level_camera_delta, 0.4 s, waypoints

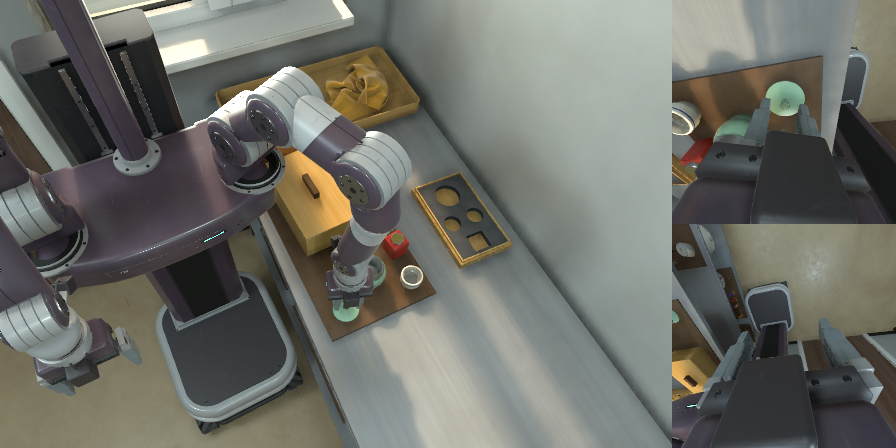R -348 795 221, 0 100 0, -89 0 -47, 94. L 53 1052 450, 0 100 0, -99 0 -11, 38. Base. Camera 1107, 2 85 53, 100 -3 0

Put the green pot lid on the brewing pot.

R500500500 L498518500499500500500 B500500500
